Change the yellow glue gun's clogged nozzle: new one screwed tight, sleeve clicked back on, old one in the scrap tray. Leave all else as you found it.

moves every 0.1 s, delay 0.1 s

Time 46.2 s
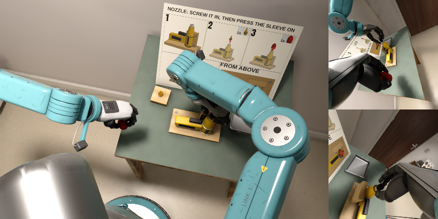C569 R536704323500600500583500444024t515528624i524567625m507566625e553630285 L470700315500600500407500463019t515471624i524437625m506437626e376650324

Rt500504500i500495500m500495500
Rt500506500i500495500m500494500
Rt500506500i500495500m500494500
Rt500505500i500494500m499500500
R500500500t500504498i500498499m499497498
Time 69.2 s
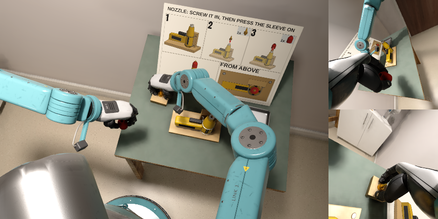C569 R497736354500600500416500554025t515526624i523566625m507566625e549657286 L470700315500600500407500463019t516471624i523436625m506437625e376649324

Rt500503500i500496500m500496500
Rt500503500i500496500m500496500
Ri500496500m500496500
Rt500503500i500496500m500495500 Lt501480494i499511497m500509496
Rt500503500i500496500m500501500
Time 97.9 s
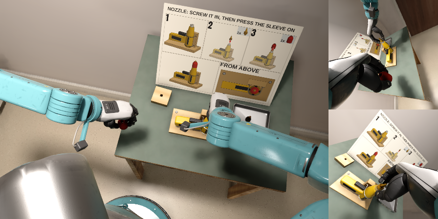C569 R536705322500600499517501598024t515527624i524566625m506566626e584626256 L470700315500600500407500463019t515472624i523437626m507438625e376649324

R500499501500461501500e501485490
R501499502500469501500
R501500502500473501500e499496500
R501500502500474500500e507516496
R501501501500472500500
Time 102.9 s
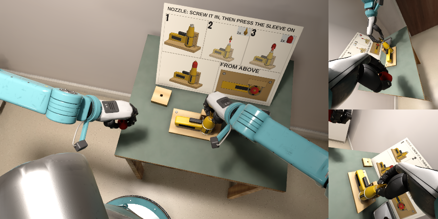C569 R536705323499600499478501597009t515534624i524558625m507558625e588632249 L470700315500600500407500463019t515472624i523437626m507438625e376649324

R500501500500553500500
R501501500500558500500
R501501500500559499500e472505544
R501501500500559499500
R500501500500560499500e465507541
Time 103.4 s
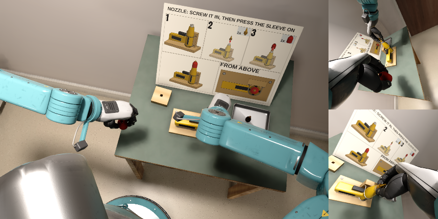C569 R536705323499600500567501574009t516533625i524558625m506557625e577636267 L470700315500600500407500463019t515472624i523437626m507438625e376649324

R500501500499560499500e463503537
R500501500499559499500t500518493m499492496e460491533
R500501500499559500500e461482527
R500501500499560500500e461480523
R500501500499551500500e469484516
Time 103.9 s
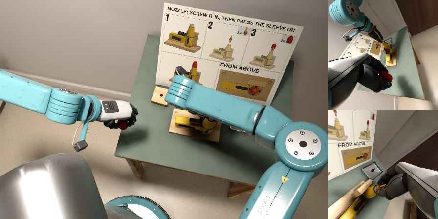C569 R536705323500600501599501488009t514533624i524557625m506557625e562633280 L470700315500600500407500463019t515472624i523437626m507438625e376649324

R500500500500529500500
R500500500500510500500
Rt503517494
hold
Rt503515496i499494498m500493497
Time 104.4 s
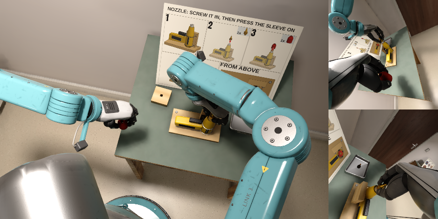C569 R536705323500600501583500444009t514533624i524557625m506558625e554630284 L470700315500600500407500463019t515472624i523437626m507438625e376650324

R500500499500499500500t501506498i499498499m500497499
R500500500500498500500t499500500i500501500m500501500
R500501500500496500500t499499500
R500500500500494500500t500499500i500502500m500502500
R500500500500488500500t500498500i500502500m500502500
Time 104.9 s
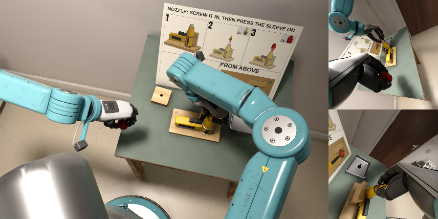C569 R536705323501600501585500447012t514531624i524559625m506559625e554629284 L470700315500600500407500463019t515472624i523437626m507438625e376650324

R500500500500480500500t500496500i500505500m500505500e505491495
R501500500500465500500t501495500i500506500m500506500
R501500500500450500500t501497500e518483485
R501500500500441500500t501499500i500503500m501503500
R500499500500439501500e530483473
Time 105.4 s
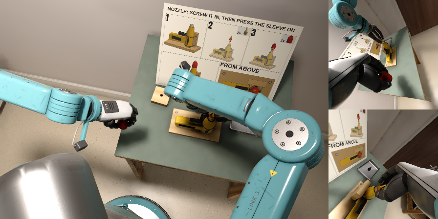C569 R537705323500600501600500505024t514527624i524565625m506566625e561623278 L470700315500600500407500463019t515472624i523437626m507438625e376650324

R499500499500439501500e536493468
R499500499500439500500e544506461
R500500500500440500500e547516455
R501500500500440500500
R501500500500443501500e528504459
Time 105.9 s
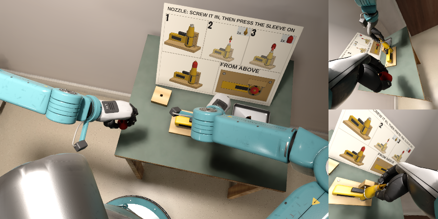C569 R536705323500600500551501586024t515527624i524566625m507566625e577624264 L470700315500600500407500463019t515472624i523437626m507438625e376649324

R501500500500447501500
R501500501500454501500e505485483 Lt502482495i499511496m499510496
R502500502500465501500
R501499502500474501500
R501499502500478501500e498495501
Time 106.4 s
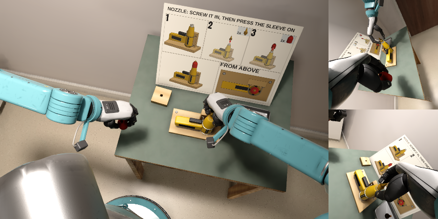C569 R536705322500600499462501593024t515527624i524566625m507566625e583618252 L470700315500600500407500463019t515472624i524438625m506438625e376650324

R501500502501478500500e507515497
R501501501501476500500e514533493
R501501500500470500500
R501500499500465500500
R500500499500461500500
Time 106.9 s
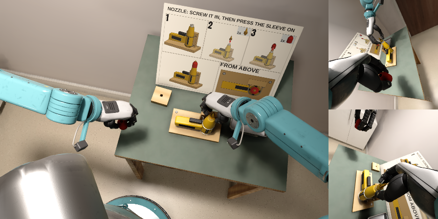C569 R537705323500600499430501571024t515527624i524566625m507566625e587629250 L470700315500600500407500463019t515472624i524438625m506438625e376649324

R499500500500454500500
R499500501500445500500e481519535
R499500501500440500500
R499500500500438500500e465508545
R499500500500438500500 Lt503480494m499508496
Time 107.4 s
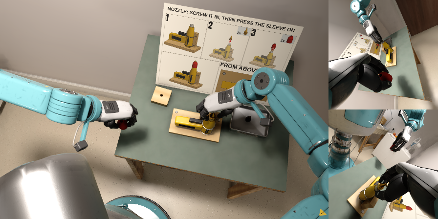C569 R536705323500600499402500482024t515527624i524566625m507566625e577642268 L470700315500600500407500463019t515472624i524438625m506438625e376649324

R500500500500438499500e456502542
R500501500500438498500
R500500501501438498500e461496528
R500500501501439498500
R502499501501440498500e477489514
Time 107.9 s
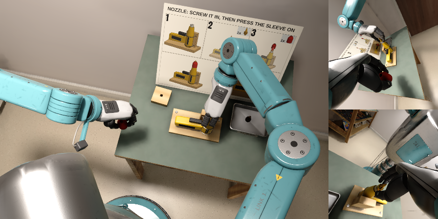C569 R536705323499600500472500404024t515527624i524566625m507566625e558642283 L470700315500600500407500463019t516472624i524438625m505439625e376649324

R502500500500458498500
R501499500500481498500
hold
R501500501
hold
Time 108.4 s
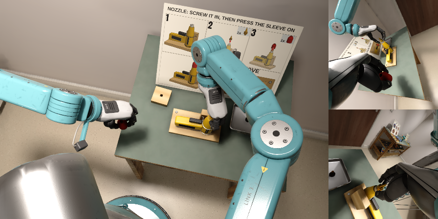C569 R536705322500600500520500402024t515527624i524566625m507566625e555639285 L470700315500600500407500463019t516472624i524438625m505439625e376649324

hold
Rt500506500i500496500m500495500 Lt501480494m501507497
hold
Rt500506500i500496500m500495500
Rt500505500i500496500m500495500
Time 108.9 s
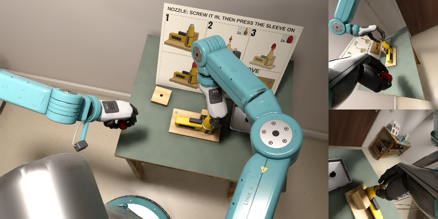C569 R536705323501600500520500402016t515531625i524563625m507562625e554639285 L470700315500600500407500463019t515472624i524438625m507438625e376649324

Rt501500500i500496500m500495500
Rt500499500i500496500m500499500
R500500500500509500500i500495500m500500499
R500501500500530500500i500495500
R500501500500549500500t501507498i499498499m500495498
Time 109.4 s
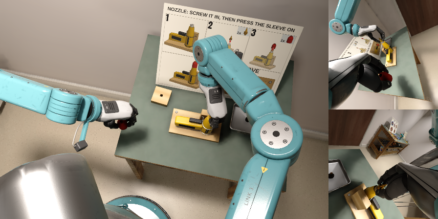C569 R536705323501600500502500400013t515531625i525557626m507561625e556641285 L470700315500600500407500463019t515472624i524438625m507438625e376649324

R500501500500558500500t501513496i498496498m499492498e524505485
R500500500500559500500t502519494i498494497m499490496
R500500501500559500500i498493497e537499471
R500500501500559501500t501516495
R500500501500559500500t501514496e540495460
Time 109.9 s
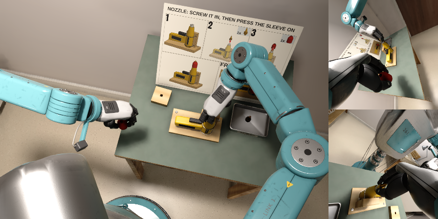C569 R536705323501600499414501448009t516534624i524558625m506559625e572642273 L470700315500600500407500463019t515472624i524438625m507438625e376649324

R500500501500559500500t500516495
R500499501501559500500e533488455
R501499501501556501500
R500499501501549501500e517483468
R500499502501543500500
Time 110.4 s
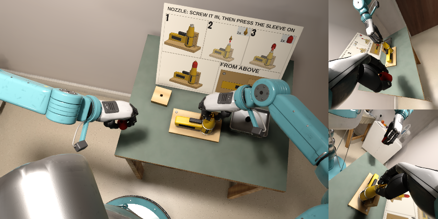C569 R536705322500600498407501537009t516534624i524558625m506559625e585638256 L470700315500600500407500463019t515472624i524438625m507438625e376649324

R500499502501538499500e502471488
R501499502501533500500
R501499501501528500500
R501499501500526500500e498487498
R500500501500527499500e503507496 Le500500501
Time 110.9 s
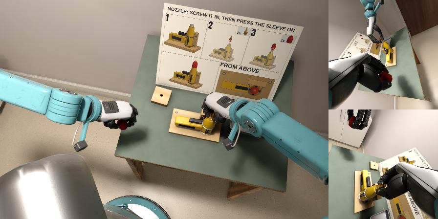C569 R536705322499600499449500586009t515534624i523557625m506559625e586624250 L470700315500600500407500463019t515472624i524438625m507438625e376649324

R500500500500534499500e508526496 Le500499500
R501499501500541500500e507536499
R502499501500547500500
R502500501501553500500t500516495m500490496
R501500501501558499500
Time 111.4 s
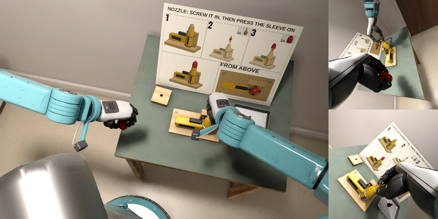C569 R536705323499600499521501598009t515534624i523558625m506559625e586637254 L470700315500600500407500463019t515472624i524438625m507438625e376649324

R501500501500560500500
R501500500500560500500e466501545
R501500500500560499500
R501501499499559499500t500517494i499494498m499491496e461494538
R500501499499559499500e459481533
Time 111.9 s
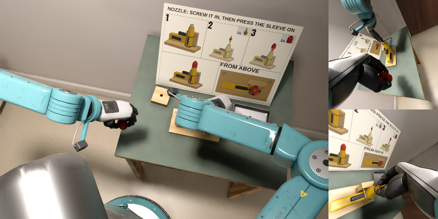C569 R536705323499600501592501539009t512533625i523556625m507559626e574639271 L470700315500600500407500463019t515472624i524438625m507438625e376649324

R501500498499559499500t504513496i500498499m499491496e460476527
R501500498500560499500t506513496e463479521
R500499498500551500500t508512497e474489514
R500499501500529500500i498495499m499493497
Rt509513496i498492498 Lt503480494m499507498
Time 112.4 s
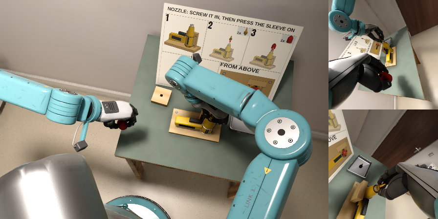C569 R536705322500600500583500444007t509535624i524559625m506556624e554631284 L470700315500600500407500463019t515472624i524438625m507438625e376649324

Rt509515495i498491497m499494497
Rt510515495
Rt509513496i498492497m500495498
Rt504505499i499497499m500498499
Rt500499500i499500500m500501500
Rt500498500i500501500m500502500
Rt500498500i500502500m500502500
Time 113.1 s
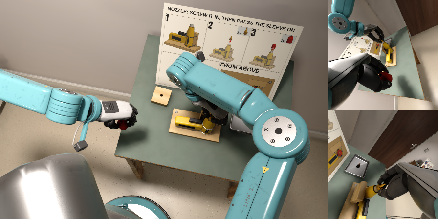C569 R536705322501600500582500443010t508533624i524560626m506557624e554631284 L470700315500600500407500463019t516472624i524437625m506438625e376649324

Rt501498500i500502500m500502500
Rt501496500i500505500m500505500
Rt504494501i500506500m500508501
Rt505496501m501509501
Rm501505501
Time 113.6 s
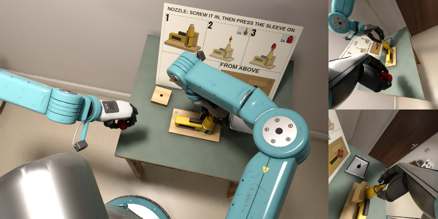C569 R536705323500600500583500444021t511528624i524565626m506564625e554631284 L470700315500600500407500463019t516472624i524437625m506438625e376649324

R500500500500499500500t503499500m500501500
R500500500500480500500i499500500m500499500
R500500500501457500500t501500500
R500500499501443500500e519480484
R500500499500439500500
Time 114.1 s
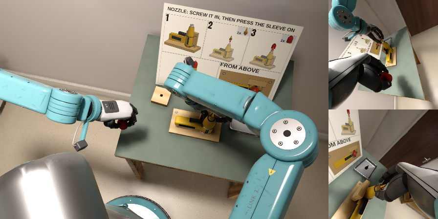C569 R536705323500600501600500491024t515527625i524567626m506566625e559626281 L470700315500600500407500463019t516472624i524437625m506438625e376649324

R500500500499439500500
R500501500500439500500e532488470
R500500499500439501500e540499462
R500500499500439501500e547513454
R501500500500439501500
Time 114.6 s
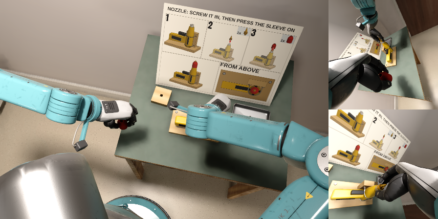C569 R536705322499600500562501578024t515527625i523567626m506566625e572622269 L470700315500600500407500463019t516472624i524437625m506438625e376649324

R502500501500440500500
R501499502501459500500
R501499502502482501500
hold
hold
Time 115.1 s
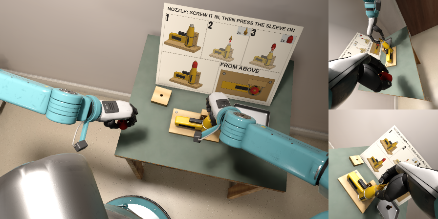C569 R536705323500600501496499600024t515527625i523567626m506566625e585626252 L470700315500600500407500463019t516472624i524437625m506438625e376649324

R501500500
Rt500505500i500495500m500496500
Ri500494500m500495500
Rt500505500i500494500m500495500
Rt500501500i500494500m500495500
Ri500494500m500495500
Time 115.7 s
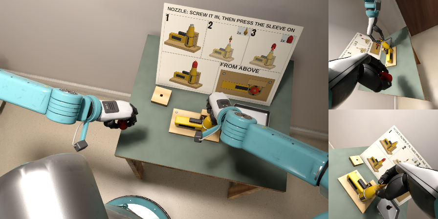C569 R536705323499600500497500600015t515531625i523561626m506561625e586626252 L470700315500600500407500463019t516472624i524437625m506438625e376649324

Ri500494500m500495500
Ri500499499m500494499
R500501499499501500500t501510497i499495498m500497498
Rt502521493i498490496m499493496e502507500
Rt503529488i497485494m499489493 Lt501480494i497511497m500508497
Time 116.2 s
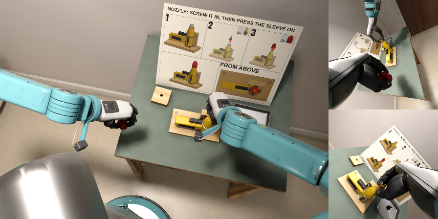C569 R536705323499600500497500600011t515532624i524558626m507557625e586627252 L470700315500600500407500463019t516472624i524437625m506438625e376649324

R500500500500505500500t503522492i497488495m499491495
R500500500500516500500t503519494i497489496m500492496
R500500500500526500500
R501500500500531500500i498489496
R501500500500532499500
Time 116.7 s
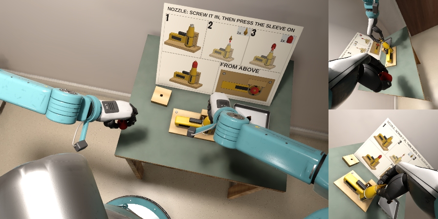C569 R536705323499600500517500598009t513533624i524557626m507558625e585629255 L470700315500600500407500463019t515472624i523437626m506438626e376649324

R501500499500532499500t507520493m498490495
R501500500500530500500t509522492i497489496m498488495
R502500500500528500500t510525491i497488495m499487494e483500521
R502500500500525500500t511526490i497488495m500486494
R501500499500522499500t512526490
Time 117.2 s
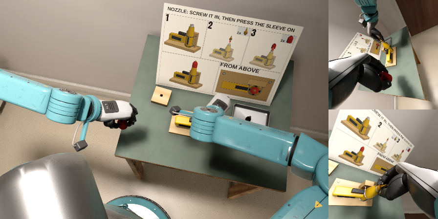C569 R536705323499600501569500572007t509534624i525555625m506558625e576630267 L470700315500600500407500463019t515472624i523437626m506438626e376649324

R501500499499520500500t514526490i496488495m498486493
R501500500499519500500
R501500500500518500500e487498512
R501500500500517500500t516525489i496487494
R501500499500517500500e488497510
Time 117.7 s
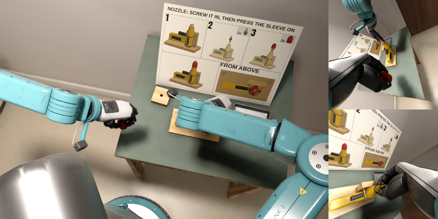C569 R536705323499600501589500545005t508535623i525554625m505557625e570631274 L470700315500600500407500463019t515472624i523437626m506438626e376649324

R501500499499517500500
R501500499499515500500t519525490
R501499499499509500500
R501499499500503500500t521525489i496487494
hold
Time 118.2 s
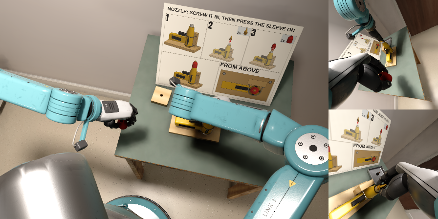C569 R536705323499600500597501524004t507536623i525555625m505556624e567631276 L470700315500600500407500463019t515472624i523437626m506438626e376649324

hold
Rt516522491i496487494m500491495
Rt508509498i498494498m500496498
Rt500499500i499500500m500501500
Ri499501500m500502500
Rt501498500i499502500m500502500
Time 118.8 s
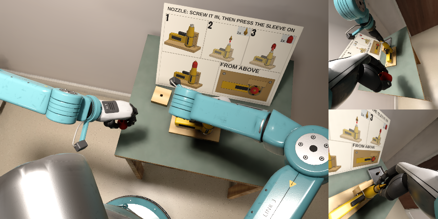C569 R536705322500600501597500524007t506534623i526557626m505556624e567631276 L470700315500600500407500463019t515472624i523437626m506438626e376649324

Ri500502499m500503500
Rt502496500i500505500m500505501
Rt505490501i500512500m501511501
Rt508486501i499513500m501512501
Rt506492501i499509500
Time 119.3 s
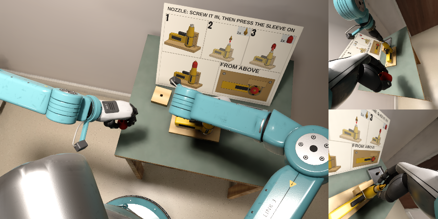C569 R536705322499600501597500524028t511525624i525568625m505567625e567631276 L470700315500600500407500463019t515472624i523437626m506438626e376649324

Rm501504500
Rt501501500i499501500
hold
R499492500
R499480500
R502467499 L507498501500499500500
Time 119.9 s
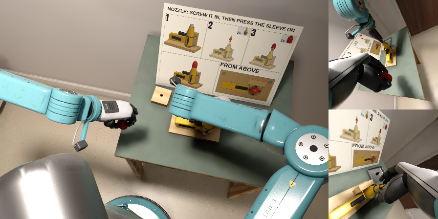C569 R536703322499600500597501524034t515522624i524572625m506571625e567629276 L470700315500600500407500463019t515472624i523437626m506438626e376649324

R506460496500499500500 L517496502500498500500
R518466488500495500500e518479476 L531493503500498500500
R531479479500490500500e530485463 L541490504500497500500
R541490471500487500500 L549489506500496500500
R545496467500486500500 L552488508501496500500
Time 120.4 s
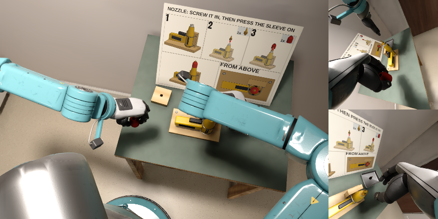C569 R545688316499600501594500533034t515522624i524572625m506571625e579622261 L484697316500600500409499459019t515472624i523437626m506438626e394648329

R546498466499485500500 L553489507501496499500
R545498467499485500500 L553489506500496499500
R545498467500485500500 L552489506500496499500e551492496
R545498468500485500500 L552489506501496500500e551490492
R545498468500486500500 L553490506501496500500e551492488
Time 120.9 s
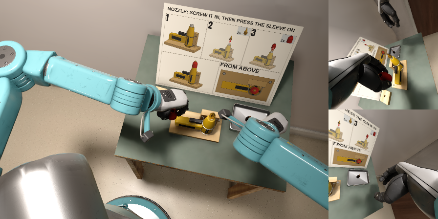C569 R569686299499600501582500557034t515522624i524572625m506571625e595631223 L511691320500600500412499452019t515472624i523437626m506438626e422645329

R544497469500487499500 L553490507501496499500t500481494i499512496e549494485
R537497474500489499500 L546494507501496499500e542497484
R527497481500491500500 L537501505500497499500e534500485
R514498489 L524511504
R505500496 L512521503
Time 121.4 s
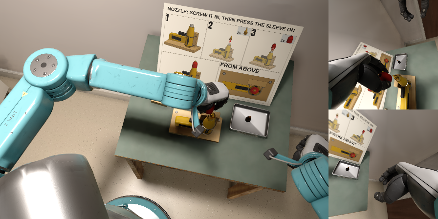C569 R586685287499600501570500572034t515522624i524572625m506571625e594643200 L533688323499600499415499447019t513472624i524438625m506437626e440643322

L503526502t503481494i497511496m500509496
L501525501
L500518500
hold
hold
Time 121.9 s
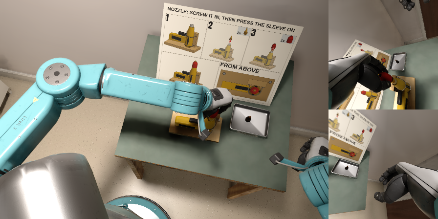C569 R588685286499600501569500573034t515522624i524572625m506571625e593644198 L536699323500600500415500447019t514472624i523438625m506438626e443649321

hold
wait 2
L499500501
hold
hold
Lt504480494m500508496
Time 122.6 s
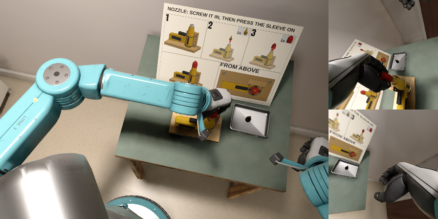C569 R588685286499600501569500573034t515522624i524572625m506571625e593644198 L536699324500600500415500447019t514472624i523438625m506438625e442650321

hold
hold
L501501499
L503503498
L502506498
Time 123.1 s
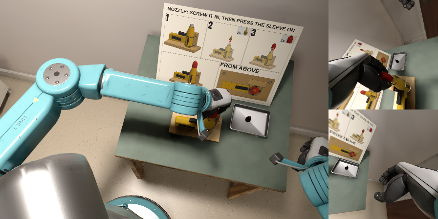C569 R588685286499600501569500573034t515522624i524572625m506571625e593644198 L536699323500600500415500447019t515472624i523438625m506438625e442650321

L501508499
L500508500
L500508500
hold
L500502500
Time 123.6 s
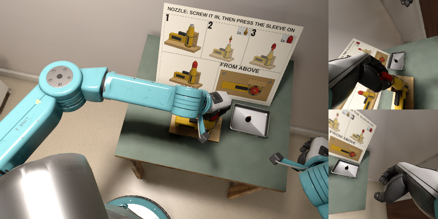C569 R588685286499600501569500573034t515522624i524572625m506571625e593644198 L537703323500600500415500447019t515472624i523438625m506438625e443652320

hold
hold
L500505500
L500510500
L500511500
L500509500
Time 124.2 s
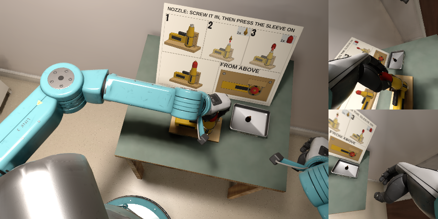C569 R588685286499600501569500573034t515522624i524572625m506571625e593644198 L536706323500600500415500447019t515472624i523438625m506438625e443653320

L500508500
L500509500
hold
Lt502480494i499510497m500506498
hold
hold
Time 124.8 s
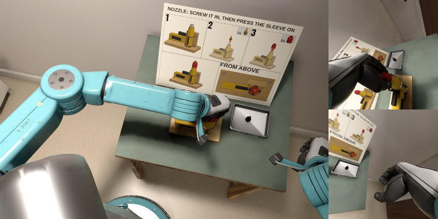C569 R587685286499600501569500573034t515522624i524572625m506571625e593644198 L536707323501600500415500447019t515473624i524439625m506439624e443655320

L501506500t501489497i499505498m500503499
L501505500t500501500i499500500m500501500
Li500499500m500499500
L500504500t500501500i500498500m500498500
Lt500501500i500497500m500497500
L500498500t500502500i500497500m500497500
L500497500t500507500i500490501m500490501
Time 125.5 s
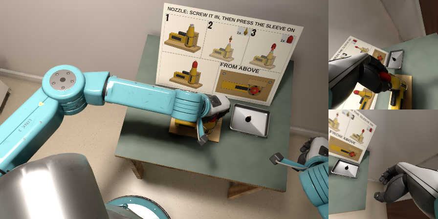C569 R588685286499600501569500573034t515522624i524572625m506571625e593644198 L537709323500600500415500447024t515476624i523437625m506437624e443655320

L500495500t501509500i500488501m500488501e500493501
L499490500t501506500m500490501
L499481499
L498469500i501498500m500498500
L495461501500499500500
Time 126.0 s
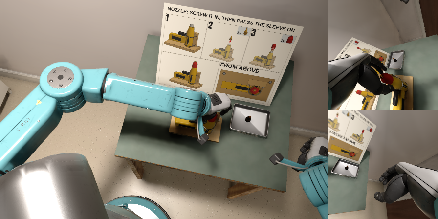C569 R588685286499600501569500573034t515522624i524572625m506571625e593644198 L536704323500600500415500447045t515484624i523424626m506424626e443652320

L485463502500498500500
L474472501500497500500
L461484503500495500500e467488515
L452493504500493501500
L448497506500492501500
